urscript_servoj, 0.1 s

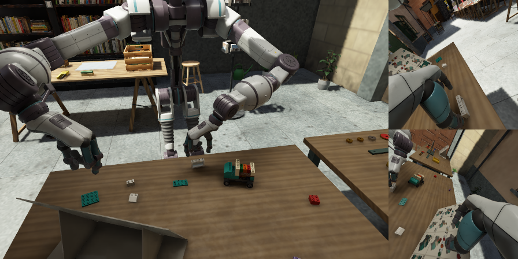R joints 73 55 -61 70 103 -70 -52, 766 -429 318, 0 0 -100, 52 86 0, 26, tips 22 26 153, 22 90 155, 9 54 92. L joints 59 39 -82 107 75 -50 -29, 495 -23 90, 1 0 -100, -1 100 0, 52, tips 22 -9 153, 22 -107 155, 9 -54 92. Torso joints 568. Base. Camera 1313 -267 723, -83 23 -52, 27 96 -1
servoj([1.2814, 0.9607, -1.0621, 1.2189, 1.7899, -1.2257, -0.9099]) # right
rq_move(199) # right
set_thumb([0.022, 0.026, 0.153]) # right
set_index([0.022, 0.090, 0.155]) # right
set_middle([0.009, 0.054, 0.092]) # right
servoj([1.0338, 0.6796, -1.4255, 1.8626, 1.3025, -0.8683, -0.5099]) # left
rq_move(144) # left
set_thumb([0.022, -0.009, 0.153]) # left
set_index([0.022, -0.107, 0.155]) # left
set_middle([0.009, -0.054, 0.092]) # left
set_torso([0.568])
set_base([0.000, 0.000, 0.0000])

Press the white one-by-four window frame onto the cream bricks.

servoj([1.2809, 0.9624, -1.0615, 1.2217, 1.7908, -1.2249, -0.9091]) # right
rq_move(200) # right
servoj([1.0119, 0.6692, -1.4309, 1.8347, 1.3075, -0.8471, -0.5442]) # left
set_base([0.000, 0.000, 0.0003])
